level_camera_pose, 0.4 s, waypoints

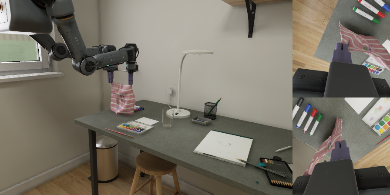R -98 216 1309, -2 100 3, 22 4 -97, 2. L -246 225 1426, 0 100 -1, 94 -1 -34, 2. Base. Camera 1199, 0 23 97, 100 -1 0
R475554577498600503522504403002 L439556607500600499594499466002 B500500500

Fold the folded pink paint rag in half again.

R479548582500600500520500402000 L442549611500600501597501477000
